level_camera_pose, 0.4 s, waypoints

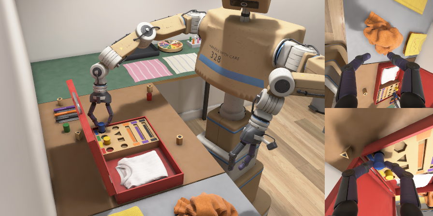R -258 818 1113, -2 96 -28, 100 0 -8, 23, tips 0 -20 146, 0 20 146. L 251 719 749, -35 90 -26, -74 -44 -51, 40, tips 0 28 146, 0 -28 147. Base. Camera 905, 1 55 83, 100 -1 0
R435705528498596472600500492023t500500500i500500500 L563680437465590474426456449040t500500500i500500500 B500500500

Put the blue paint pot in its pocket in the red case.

R435707528498596472600500492008t500511496i500484494 Li500499500
